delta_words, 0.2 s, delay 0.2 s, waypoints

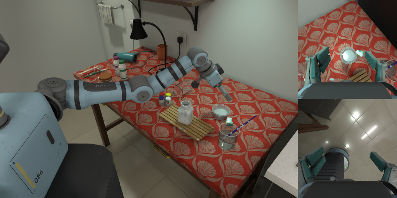R 142 584 82, 0 100 0, -7 0 -100, 120. L 283 503 717, 56 81 17, 19 7 -98, 98. Camera 651, -4 59 81, 100 7 0

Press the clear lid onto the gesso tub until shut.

R right 0 L left 1 up 18 tipaway 0
